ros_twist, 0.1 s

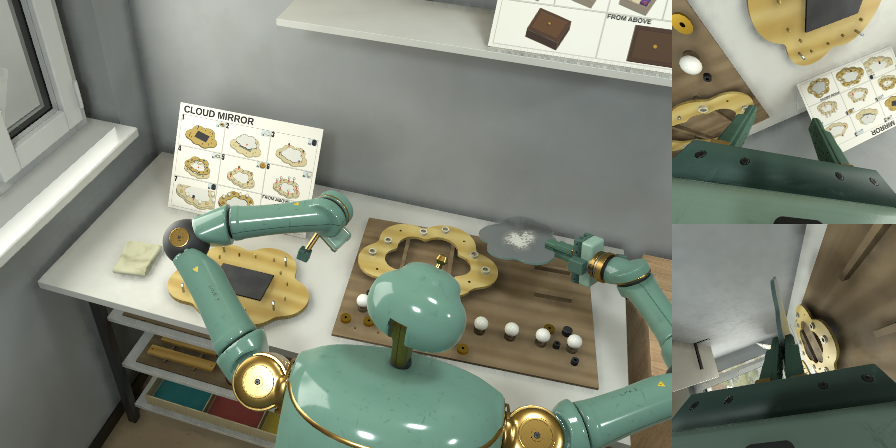R 714 -289 148, 60 76 -26, -20 -17 -96, 6. L 550 234 209, 58 22 -78, 36 80 49, 74. Base. Camera -508 -38 1163, 74 17 -65, 24 -97 2

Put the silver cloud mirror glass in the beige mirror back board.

right_twist: {linear: {x: 0.001, y: 0.115, z: 0.019}, angular: {x: 0.03, y: 0.08, z: 0.11}}
right_gripper: {position: 0.000}
left_twist: {linear: {x: 0.011, y: -0.161, z: 0.013}, angular: {x: 0.29, y: -0.33, z: -0.37}}
left_gripper: {position: 0.069}
cmd_vel: {linear: {x: 0.000, y: 0.000}, angular: {z: 0.00}}
